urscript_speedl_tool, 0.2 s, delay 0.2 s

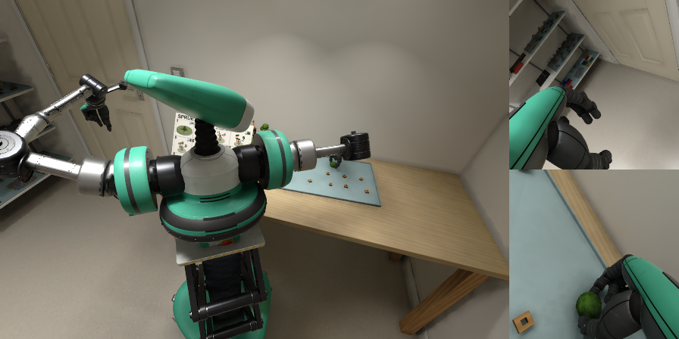R 468 811 1058, 0 100 0, -31 0 95, 19, tips 15 22 124, 16 67 125, 6 44 72, -10 41 64, -21 39 57. L -599 504 879, 0 100 0, 75 0 -66, 45, tips 15 -16 124, 24 -76 125, 6 -77 125, -10 -40 66, -21 -39 59. Base. Camera 835, 2 63 77, 100 -3 0

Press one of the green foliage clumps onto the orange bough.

speedl(in_tool([0.005, 0.003, -0.066, 0.00, 0.00, 0.00]), a=5) # right
rq_move(246) # right
set_thumb([-0.002, -0.020, 0.003]) # right
set_index([-0.003, 0.016, 0.007]) # right
set_middle([0.000, 0.000, -0.009]) # right
set_ring([0.000, 0.000, -0.007]) # right
set_little([-0.002, -0.002, -0.006]) # right
speedl(in_tool([0.000, 0.000, 0.000, 0.00, 0.00, 0.00]), a=5) # left
rq_move(134) # left
set_thumb([0.000, 0.000, 0.000]) # left
set_index([0.000, 0.000, 0.000]) # left
set_middle([0.000, 0.000, 0.000]) # left
set_ring([0.000, 0.000, 0.000]) # left
set_little([0.000, 0.000, 0.000]) # left
set_base([0.000, 0.000, 0.00])
